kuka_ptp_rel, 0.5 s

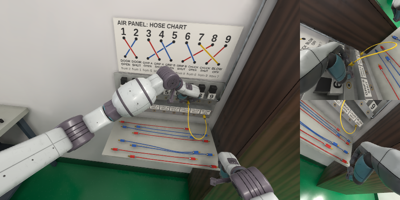R joints 51 54 -48 109 33 -60 31, 714 -283 50, 14 -13 -98, 96 28 11, 3, tips 24 41 134, 27 75 136, 9 54 92. L joints 73 15 -42 76 44 -62 -30, 924 -17 220, 45 8 -89, -48 86 -16, 0, tips 24 -45 134, 27 -71 135, 9 -55 78. Torso joints 537. Base. Camera 276 -102 708, 70 35 -63, 48 -88 4

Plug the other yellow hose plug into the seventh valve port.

R: PTP_REL {A1 0.00, A2 0.05, A3 0.03, A4 0.04, A5 0.03, A6 0.02, A7 0.00}
L: PTP_REL {A1 -0.07, A2 0.00, A3 -0.02, A4 0.30, A5 -0.17, A6 -0.13, A7 0.22}
L: SET_thumb({thumb_x -0.2, thumb_y 3.9, thumb_z 2.0})
L: SET_index({index_x -0.2, index_y -4.2, index_z 2.1})
